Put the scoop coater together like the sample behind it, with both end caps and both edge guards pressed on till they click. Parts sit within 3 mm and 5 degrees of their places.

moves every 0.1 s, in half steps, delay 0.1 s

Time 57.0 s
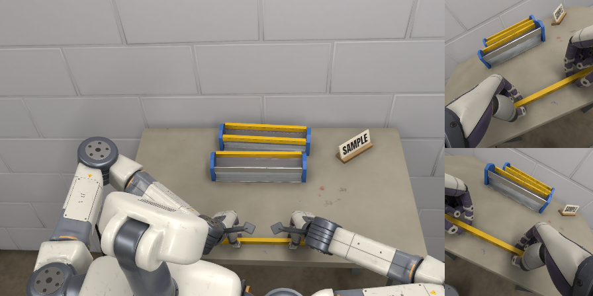C547 R524788427474597502506500600004t515532625i516559626m507543574r490540566l478540559e596721349 L488788429526597498494500400003t516467625i516440625m507457574r490460566l479461560e406721447

R502490506t501513495i502485495m500500497r500500497l501500497 L501488504t501483494i503518494l500500497
R499470510t501518494i503483493 L501472509m500500497r500500497
R500438514t501512497i502489496m500500497r500500497 L502444513i502515494m500500497r500500497l501500497e489462498
R499416520t501506498i501494498m500500497r500500497l500500498 L500420522m500500497r500500497e481448496
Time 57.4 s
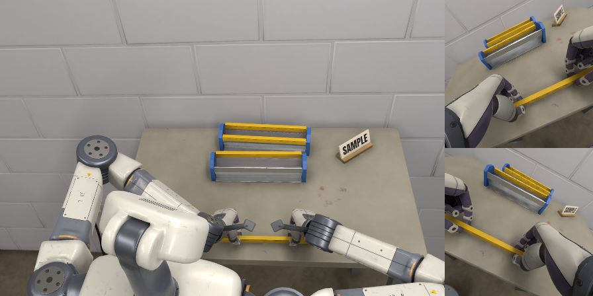C547 R524784429474597501506500600001t515533624i516555625m507543572r490540563l479540557e596720349 L488784431526597498494500400000t516465624i516443625m507457571r490460563l479461557e404717447

R499412539t501507498i501493498m500500497l500500498 L498412540m500500497r500500497l501499498e463446496
R500422562501500497500i501493498m500500497r500500497l500501498 L496422563501500497500t502484494m500500497r500500497l500500498e451456494
R498450588m500500497r500501497l501501498 L495452587e445478496
R498478605499502496500m500500497l500501498 L495480604499502496500m500500497r499499498l500500498e449498496
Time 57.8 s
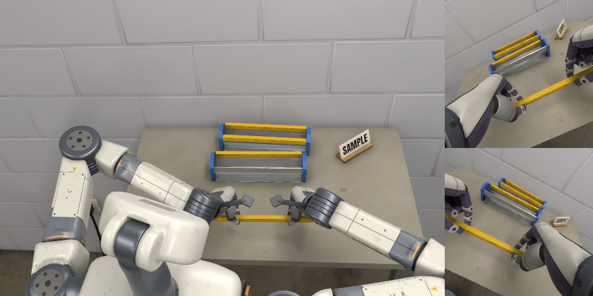C547 R524767438475597502506500600002t516533624i516555625m507543568r490540560l479540554e595713358 L488767440527596499494500400000t516465624i516443625m507456567r491460559l479460554e396709446

R500496608t500508498m500500497r500501498l500501498 L494496610e457510497
R499498607501500497500t500510497i501491496m500500497r500501498 L493500608501500497500e463512498
R499496599501500497500t500511497i502489496m500501498l500501498 L495504602501500497500t501485495m500499498r500499499l500499499e476516499
R498496590501502497500t500513496i502488495m500501498r500501499 L498508598501500497500e486514500
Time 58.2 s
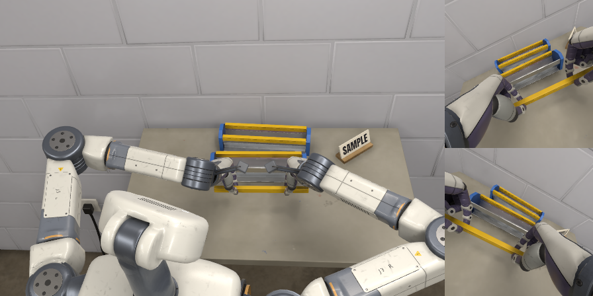C547 R523765460477597501507500600001t516533624i516555625m507544565r490542557l478541552e589708376 L487765462529596498493500400000t516465624i516443625m507456565r490459558l479460552e388711446

R498500580501502497500t501515496i503486495r499501499 L497510586501500497500e491516501
R499506570t501516495i503484494 L497512574r500499499l500499499e496512501
R500510555 L497512557
R502510542t501515495i502484493 L500510543
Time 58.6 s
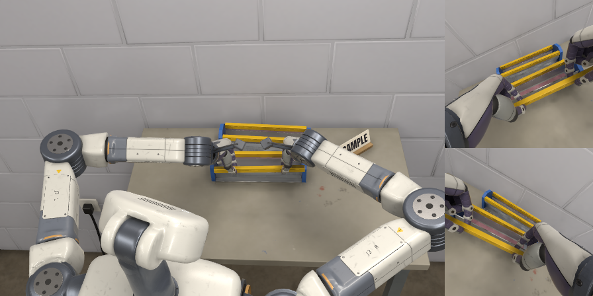C547 R523766476479598501507501600001t516534624i517555625m507545563r490542556l478542551e583707387 L487767479530595497493500400001t516465624i516443625m507455563r490458557l478459551e388713446

R502506528t500513496i501486494 L501506526
R500504514t500508497i500491496r500501499 L501504516
R499502506t500504499i500495498r500501500
R501500502m500500501r500500501l500499501
